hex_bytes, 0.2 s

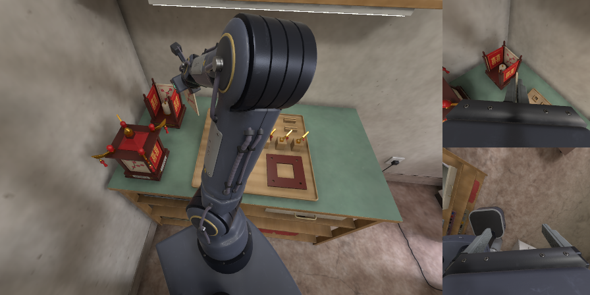R 545 376 -307, 0 100 0, 47 0 -88, 110. L -139 432 594, -37 65 67, 82 -10 56, 3. Base. Head 62 55. Camera 723, 0 82 57, 100 0 0

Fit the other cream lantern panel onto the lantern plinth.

8008008008008008000008A17228478FD8266CFFFF800800800800800
